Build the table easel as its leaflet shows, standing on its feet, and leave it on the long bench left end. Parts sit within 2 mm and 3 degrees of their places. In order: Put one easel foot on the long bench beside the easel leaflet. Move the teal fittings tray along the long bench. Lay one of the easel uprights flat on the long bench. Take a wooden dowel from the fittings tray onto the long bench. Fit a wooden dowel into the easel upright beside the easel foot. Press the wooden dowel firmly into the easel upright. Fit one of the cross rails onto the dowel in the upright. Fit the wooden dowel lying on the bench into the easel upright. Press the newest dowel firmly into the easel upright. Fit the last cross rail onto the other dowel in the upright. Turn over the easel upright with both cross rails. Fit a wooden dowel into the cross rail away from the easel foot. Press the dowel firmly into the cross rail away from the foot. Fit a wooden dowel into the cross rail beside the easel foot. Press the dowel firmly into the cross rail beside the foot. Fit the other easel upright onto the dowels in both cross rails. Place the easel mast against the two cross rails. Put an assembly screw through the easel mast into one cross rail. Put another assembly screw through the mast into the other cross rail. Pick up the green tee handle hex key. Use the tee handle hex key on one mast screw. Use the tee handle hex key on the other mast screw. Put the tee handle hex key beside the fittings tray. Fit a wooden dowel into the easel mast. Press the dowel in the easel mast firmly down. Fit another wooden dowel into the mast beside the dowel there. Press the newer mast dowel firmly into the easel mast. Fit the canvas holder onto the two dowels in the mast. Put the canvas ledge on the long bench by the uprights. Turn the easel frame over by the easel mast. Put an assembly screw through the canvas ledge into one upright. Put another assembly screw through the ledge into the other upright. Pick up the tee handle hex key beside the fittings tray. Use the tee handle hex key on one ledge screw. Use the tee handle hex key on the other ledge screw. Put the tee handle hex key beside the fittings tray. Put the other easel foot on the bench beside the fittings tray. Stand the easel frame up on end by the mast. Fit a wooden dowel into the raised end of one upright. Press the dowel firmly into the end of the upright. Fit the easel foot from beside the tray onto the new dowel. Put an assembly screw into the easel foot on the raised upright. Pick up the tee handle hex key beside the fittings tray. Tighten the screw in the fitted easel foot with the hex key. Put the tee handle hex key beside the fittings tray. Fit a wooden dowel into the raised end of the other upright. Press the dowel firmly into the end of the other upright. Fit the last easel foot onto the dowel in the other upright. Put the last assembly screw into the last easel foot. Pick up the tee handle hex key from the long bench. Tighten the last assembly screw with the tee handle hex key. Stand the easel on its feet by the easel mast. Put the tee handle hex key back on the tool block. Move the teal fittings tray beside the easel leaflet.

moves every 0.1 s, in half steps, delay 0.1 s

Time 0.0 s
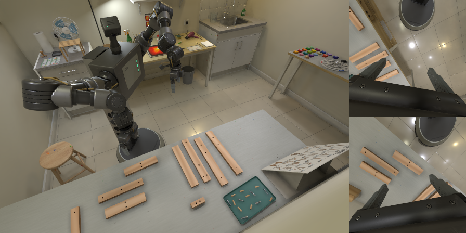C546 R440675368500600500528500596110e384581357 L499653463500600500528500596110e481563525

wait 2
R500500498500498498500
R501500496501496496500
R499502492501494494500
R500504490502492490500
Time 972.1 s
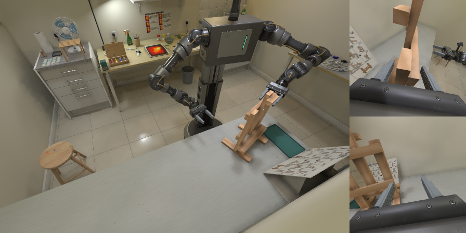C546 R550687419553500415415500447070e465651477 L636660429432542440434501575070e738626504

hold
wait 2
L500500500500500500460
L500500500500500500460
L500500500500500500460
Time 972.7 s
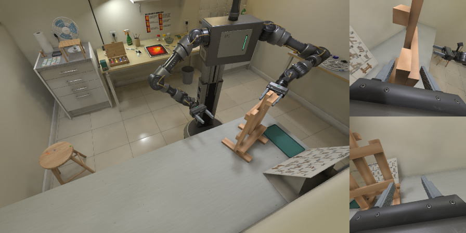C546 R550687419553500415415500447070e465651477 L636660429432542440434501575053e737626504

L500500500500500500460
L498500502500500500460
hold
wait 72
L500500502500500500522
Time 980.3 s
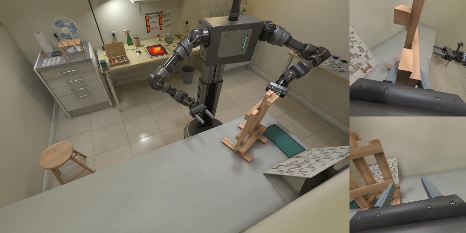C546 R551687419553500415415500447070e465651477 L636660429432542440434501575040e737626503

hold
hold
hold
hold
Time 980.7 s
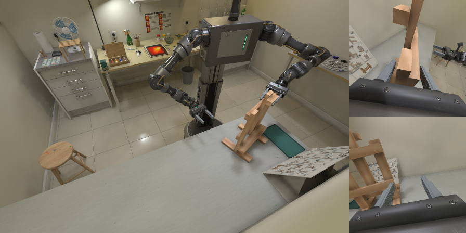C546 R550687419553500415415500447070e465651477 L636660430432542440434501575062e737626504

L506496503
L512492510
L524482523
L538474535
L547470543
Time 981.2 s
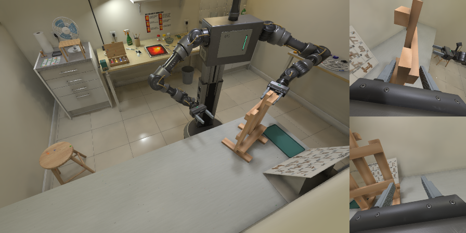C546 R550687419553500415415500447070e465651477 L638659431432542440434500575062e739625506

L551472544
L542476536
L530482524
L514490513
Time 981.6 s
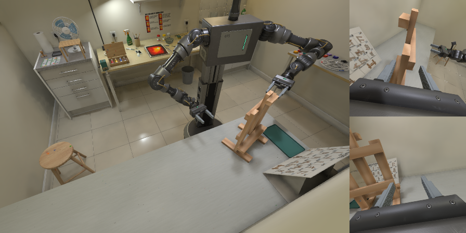C546 R551686419553500415415500447070e465651477 L648653440432542440434501575062e746619518

hold
L500500500
hold
hold
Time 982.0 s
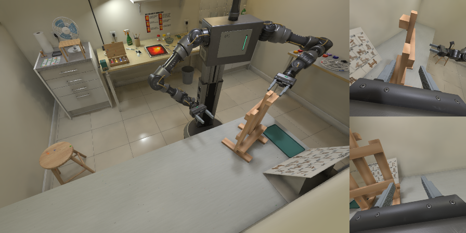C546 R550687419553500415415500447070e465651477 L649652441432542440434501575062e747617520

hold
hold
L502502500
hold
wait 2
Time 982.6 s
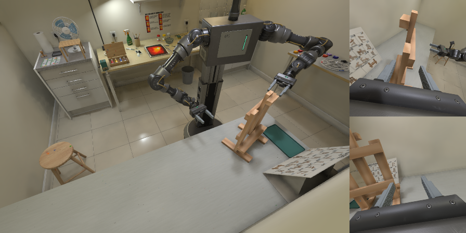C546 R550687419553500415415500447070e465651477 L650652441432542440434500575062e747618521

L500514502500500502506
L500532502
L504562503497500504500
L505588505
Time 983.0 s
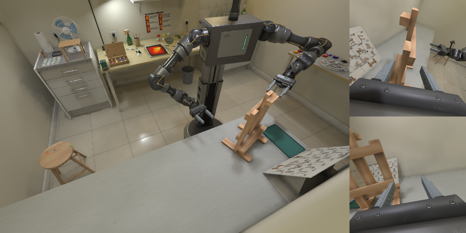C546 R550687419553500415415500447070e465651477 L650655441432542440434500575068e747619521

L505610505497500506500e487556514
L504618503495500505500e482562511
L504622503495500505500
L503622505495500503500
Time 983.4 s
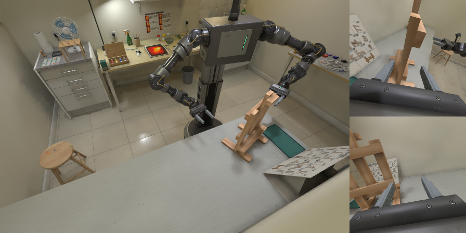C546 R550686419553500415415500447070e465651477 L651678442430538439434500575068e743634525

L500608502497498504500
L491592496497498504500
L475566481
L465546469
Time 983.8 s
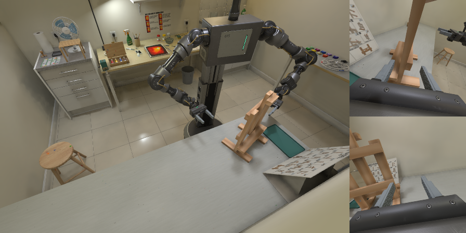C546 R550686419553500415415500447070e465651477 L650696442429535438434500575068e739643525

L462528465
L465522467500500500500
L468516472
L470514474
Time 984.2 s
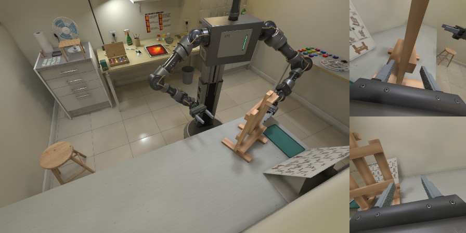C546 R550687419553500415415500447070e465651477 L643704436429534438434500575068e732650518

L470512474
L472512477
L477508482
L486504489
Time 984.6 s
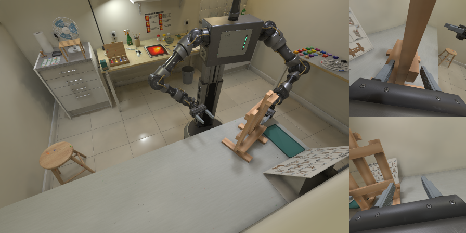C546 R550687419553500415415500447070e465651477 L637707431429534438434500575068e727654513

L495500495
hold
hold
hold
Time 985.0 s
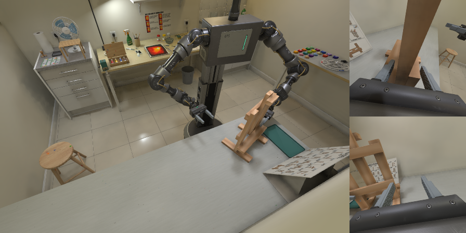C546 R550687419553500415415500447070e465651477 L635707429429534438434500575068e725655512

L500500500500500500460
L500500500500500500460
L500500500500500500460
L500500500500500500460
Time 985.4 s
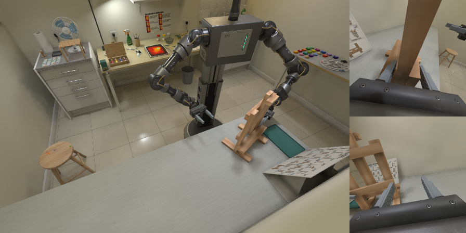C546 R550687419553500415415500447070e465651477 L635707429429534438434500575051e725655512

L498500502500500500460
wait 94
L500500502500500500522
hold
hold
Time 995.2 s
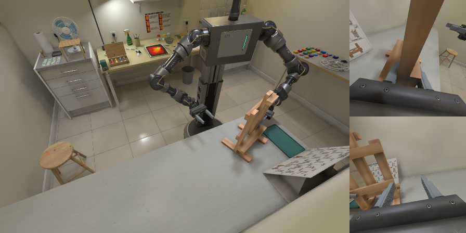C546 R550687419553500415415500447070e465651477 L636707429429534438434500575040e725655512

hold
L500500500
hold
hold
L506498503e507492497
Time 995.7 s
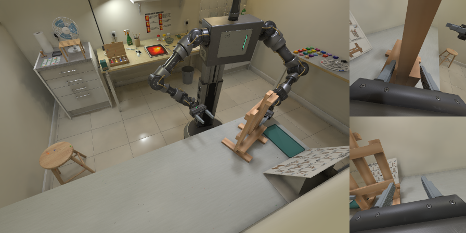C546 R550687419553500415415500447070e465651477 L635707429429534438434500575062e725655512

L512494510
L527486521
L539480533
L550476539
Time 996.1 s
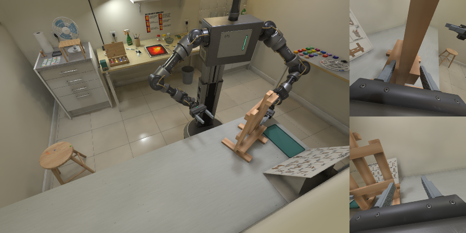C546 R550687419553500415415500447070e465651477 L638706431429534438434500575062e728653513

L553476542500500500500
L557482535506494499500
L559492523513488496500
L562504505523480494500
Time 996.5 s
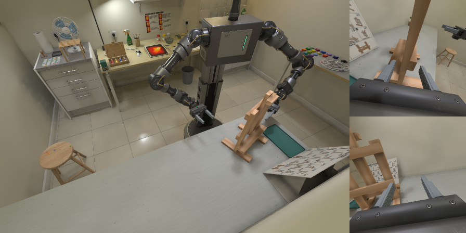C546 R550686419553500415415500447070e465651477 L650701440432536437432498573062e737645523

L567516490534472492500
L571526478542464491500
L574532473545460490500
L576536471546458490500
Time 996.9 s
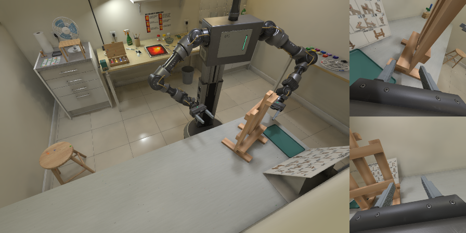C546 R550686419553500415415500447070e465651477 L663705438447555435418487556062e740639523

L576534473547458488500
L574532475547460488500
L574532475549460488500
L574532475549460488500e477470423
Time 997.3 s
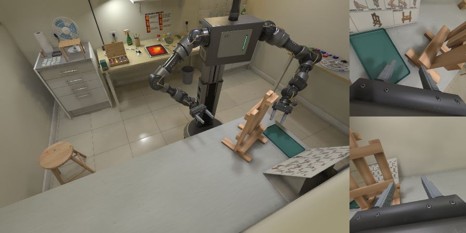C546 R550686419553500415415500447070e465651477 L678712432469577445405480525062e739635513

L574530475549458488500
L573528476549458488500
L573528480549458488500
L568528482547460488500
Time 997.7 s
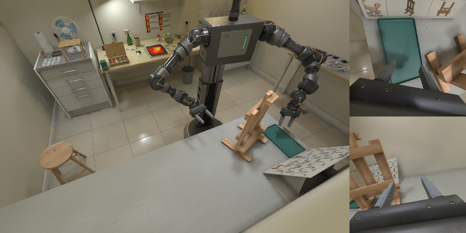C546 R550687419553500415415500447070e465651477 L693718428487593467402484491062e732631497

L564528483546462490500
L553536487540468491500
L542546491532474493500
L527552497519484495500
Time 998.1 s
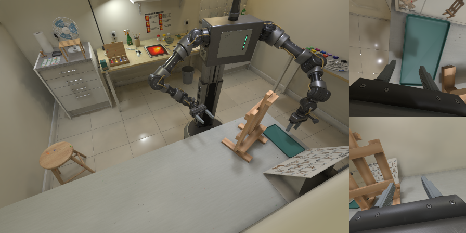C546 R550687419553500415415500447070e465651477 L705724425498600493407496464062e718631482

L514546499509492495500
L506532501
hold
L500504500500500500500
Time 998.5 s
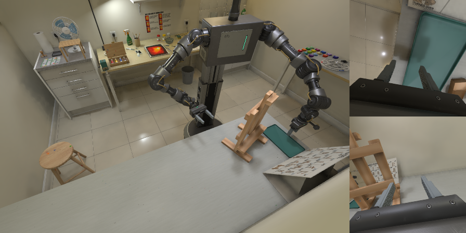C546 R550687419553500415415500447070e465651477 L708732424500600500409500459062e711634478

hold
hold
L498512500500500500463
L496526497
